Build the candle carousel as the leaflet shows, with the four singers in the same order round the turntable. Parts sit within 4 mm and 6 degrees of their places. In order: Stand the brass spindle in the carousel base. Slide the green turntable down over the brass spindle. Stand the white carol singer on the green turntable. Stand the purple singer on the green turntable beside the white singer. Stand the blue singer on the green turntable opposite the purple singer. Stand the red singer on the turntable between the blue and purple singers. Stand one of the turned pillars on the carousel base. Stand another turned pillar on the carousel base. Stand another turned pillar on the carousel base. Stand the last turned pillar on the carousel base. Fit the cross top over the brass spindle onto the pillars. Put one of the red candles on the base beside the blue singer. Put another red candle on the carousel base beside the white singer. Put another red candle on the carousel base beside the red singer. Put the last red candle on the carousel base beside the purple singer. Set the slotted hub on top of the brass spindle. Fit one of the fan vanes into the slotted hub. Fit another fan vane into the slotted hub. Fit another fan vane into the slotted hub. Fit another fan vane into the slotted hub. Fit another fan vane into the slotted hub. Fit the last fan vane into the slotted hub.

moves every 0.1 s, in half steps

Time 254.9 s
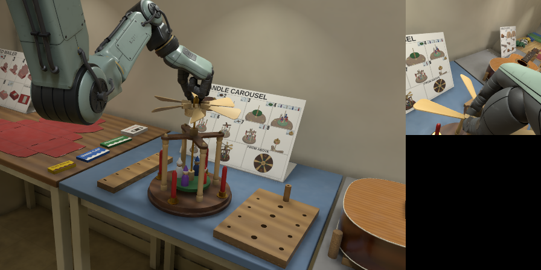C519 R502556487506595531600496492000t519544649i522565650m508554576r487552568e451534387

R499500503500498500500
R498500504500494500500
R498500504502494499500
R498500501502494499500
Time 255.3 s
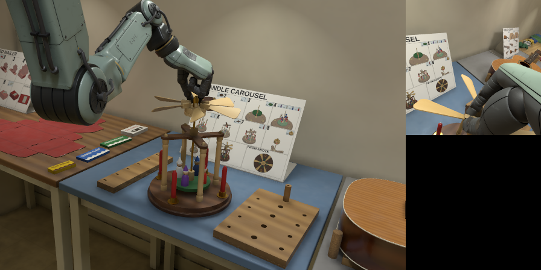C519 R501556488506595531600496495000t519544649i522565650m508554576r487552568e451534387

hold
hold
hold
Rt502511496i502489496
Rt501504499i501496499
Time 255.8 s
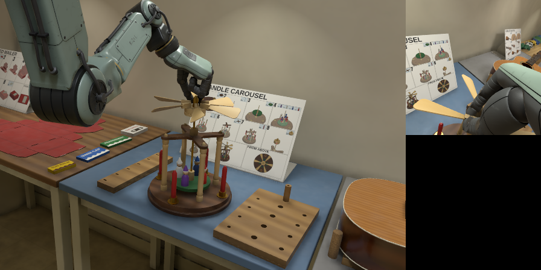C519 R501556488505595532600496497000t519544649i522565650m508554576r487552568e451534386

Rt500499500i500501500
hold
Rt500499500i500501500
hold
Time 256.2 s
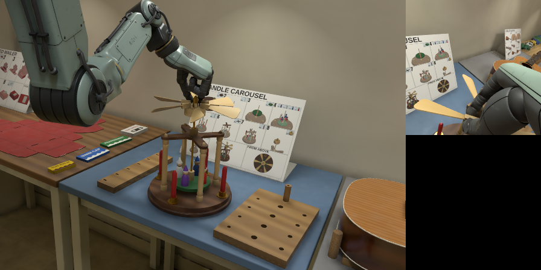C519 R501556488505595532600496497000t519542649i522567650m508554576r487552568e451534386

Rt500497500i499503500
R500496500t501494499i499508499m500499503r500499503
R500484500t501495500m500497505r500499506
R498472501t500498500i499505500m500499509r500499506
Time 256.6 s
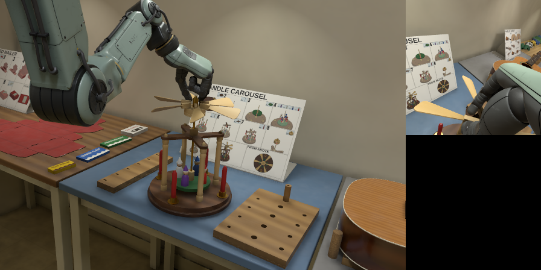C519 R501555488505595532600496497006t520537648i521573650m508552579r487551570e451534387

R489468505t500501500m500500505r500499506
R475468513t500498500i500503500m500500504r500498505
R450472525498500501500t500494500i499506500m500500503r500498505
R424478537t500494500
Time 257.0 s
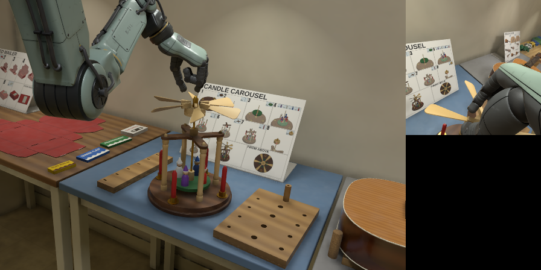C519 R495548490505595532600496497010t520535648i521577650m508552585r487549578e450532391

R409482544m500500503
R407486543m500500503r500500501
R417488537
R432490532m500501501
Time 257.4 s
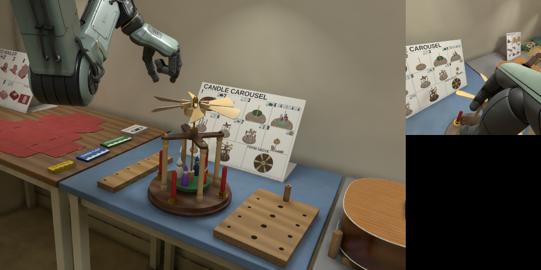C519 R476545500506595531600495496015t520532648i520581650m508552589r487548580e444529400

R451492524
R469496515
R484498508
hold
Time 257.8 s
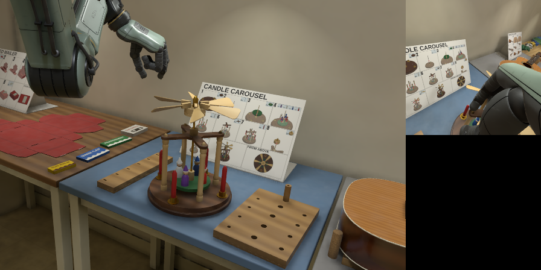C519 R468544503505595531600496497016t520531648i520581650m508552589r487548580e441527404

hold
hold
hold
hold
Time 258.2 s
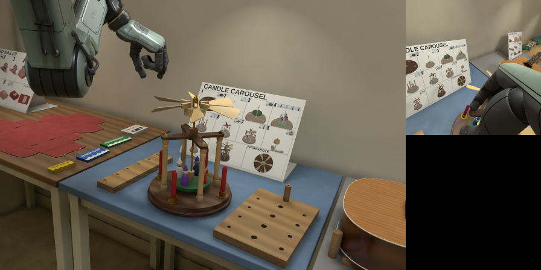C519 R468544503505595531600496497016t520531648i520581650m508552589r487548580e441527403

hold
hold
hold
hold
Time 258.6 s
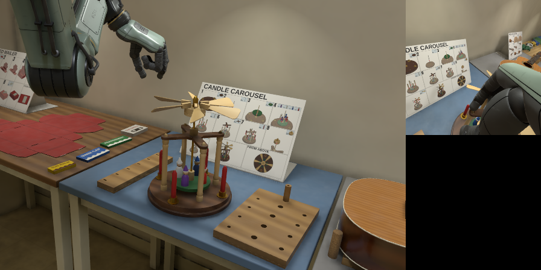C519 R468544503505595531600496497016t520531648i520581650m508552589r487548580e441527403

hold
hold
hold
hold
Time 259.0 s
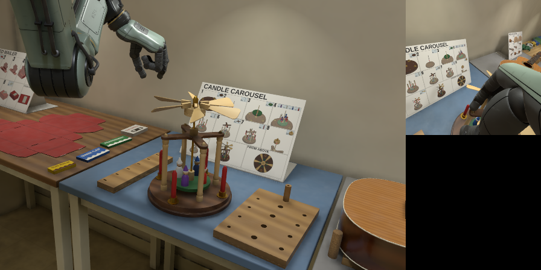C519 R468544503505595531600496497016t520531648i520581650m508552589r487548580e441527403

done
